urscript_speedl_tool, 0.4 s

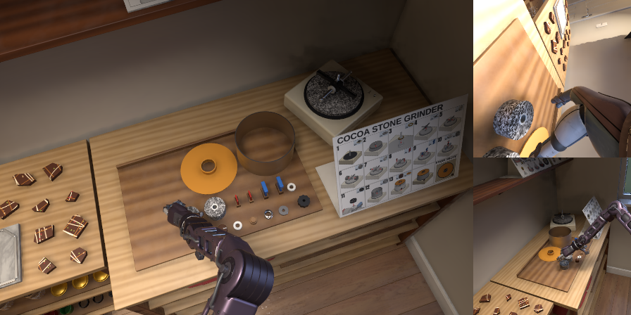R -230 1053 383, 13 78 61, -98 0 20, 81, tips 13 -8 104, 20 87 105, 5 88 105, -8 34 55, -18 32 50. Base. Camera 1156, -6 88 47, 100 7 0

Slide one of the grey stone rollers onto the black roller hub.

speedl(in_tool([0.033, 0.002, 0.046, 0.00, -0.64, 0.00]), a=5)
rq_move(0)
set_thumb([0.000, 0.000, 0.000])
set_index([0.000, 0.000, 0.000])
set_middle([0.000, 0.000, 0.000])
set_ring([0.000, 0.000, 0.000])
set_little([0.000, 0.000, 0.000])
set_base([0.000, 0.000, 0.000])
